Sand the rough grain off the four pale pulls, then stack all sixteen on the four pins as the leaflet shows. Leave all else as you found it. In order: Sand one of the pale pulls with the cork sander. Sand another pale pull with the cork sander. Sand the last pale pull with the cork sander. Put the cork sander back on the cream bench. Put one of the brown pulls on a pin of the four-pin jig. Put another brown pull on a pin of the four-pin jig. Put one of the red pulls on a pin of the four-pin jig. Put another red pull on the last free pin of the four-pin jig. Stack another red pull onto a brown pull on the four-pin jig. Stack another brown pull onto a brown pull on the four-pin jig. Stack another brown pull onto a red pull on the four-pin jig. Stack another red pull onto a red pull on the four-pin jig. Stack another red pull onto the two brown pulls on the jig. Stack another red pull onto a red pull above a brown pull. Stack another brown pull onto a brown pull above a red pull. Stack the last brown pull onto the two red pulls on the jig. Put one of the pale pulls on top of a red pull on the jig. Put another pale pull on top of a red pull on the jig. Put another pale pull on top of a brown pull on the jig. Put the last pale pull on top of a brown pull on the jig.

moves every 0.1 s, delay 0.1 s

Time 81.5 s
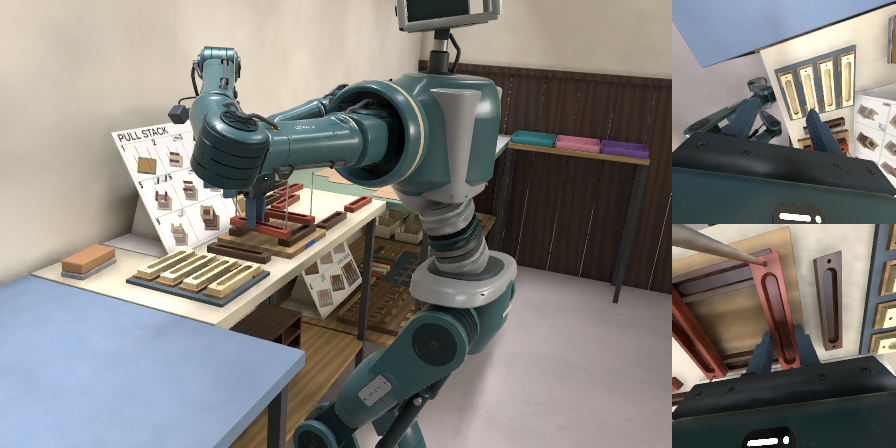C518 R454614581501600500462500407029e503543635 L447572503499600500438499578066e464539434

hold
hold
R500500500
hold
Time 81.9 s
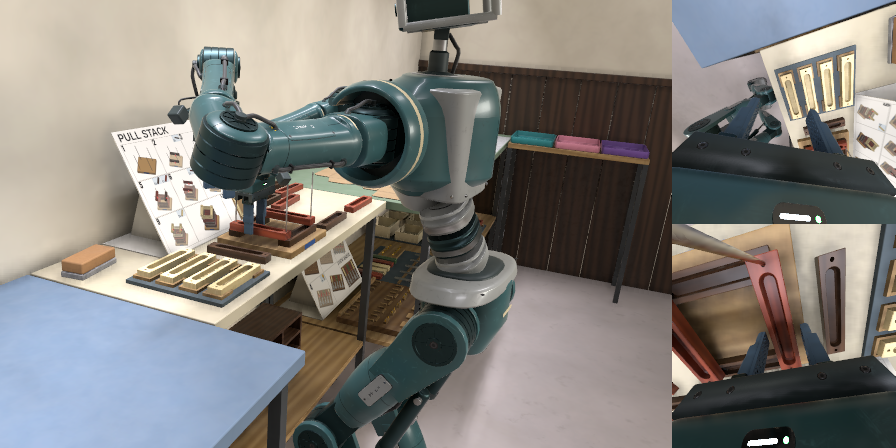C518 R454616581500600500462500407044e503545635 L447572503499600500438499578066e464539434

hold
R500490500
R500480500
R500469500
R501463501
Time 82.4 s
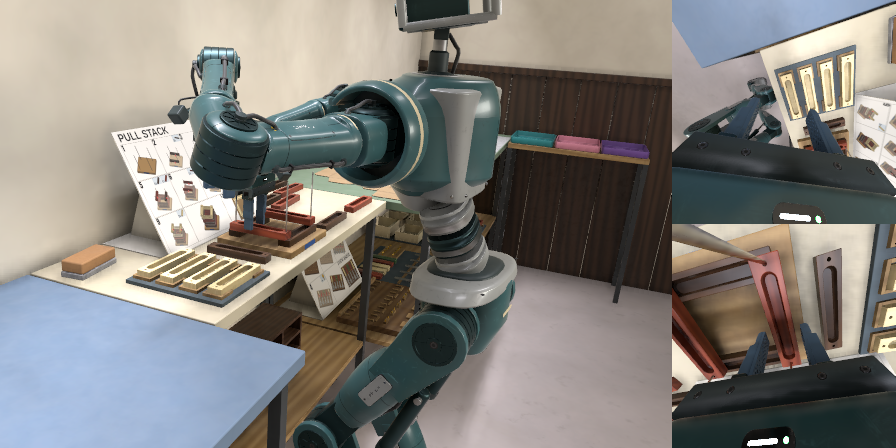C518 R453612581500600500462500407044e503543635 L447572503499600500438499578066e464539434

R505465507500497499500e507478509
R509474514500494499500
R513484522500491500500
R515490527500489500500
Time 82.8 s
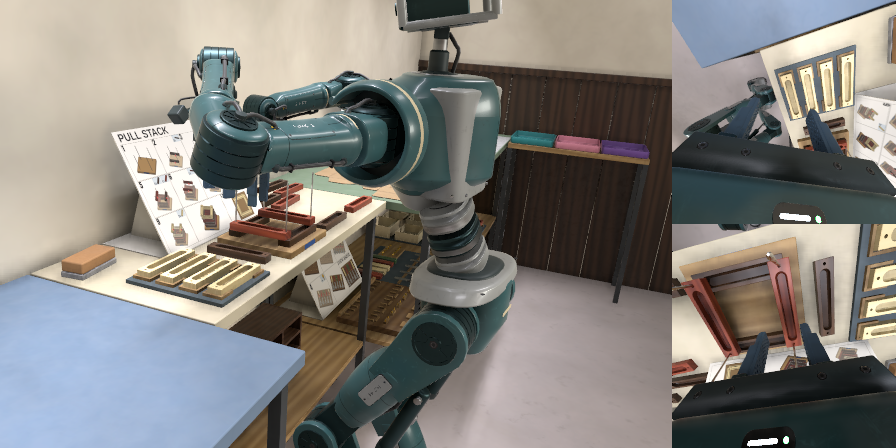C518 R455599584500600500466500406044e506535639 L447572503499600500438499578066e464538434

R518494531500488500500
R520497533500487500500
R522501536500485500500
R523503538501484500500
